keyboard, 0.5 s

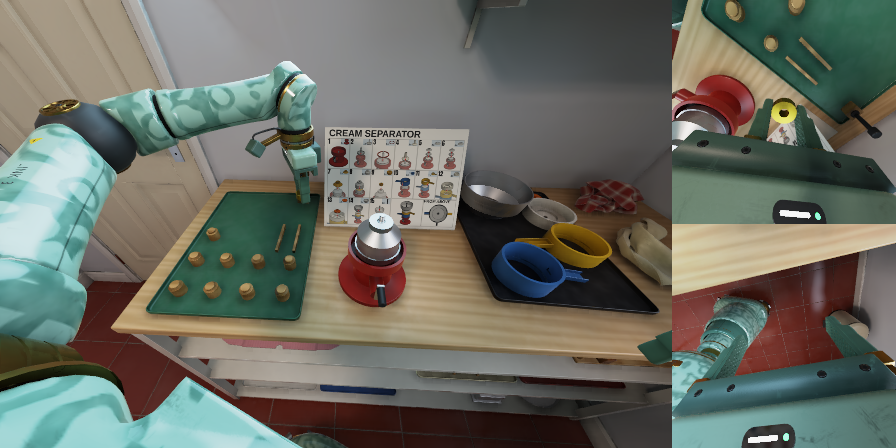R 441 292 90, 0 100 0, 100 0 -2, 110. L -79 308 438, 0 100 1, -38 -1 92, 31. Base. Head 23 43. Camera 508, 0 68 73, 100 0 0

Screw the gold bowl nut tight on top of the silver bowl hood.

L> d122 r37 s67 x6
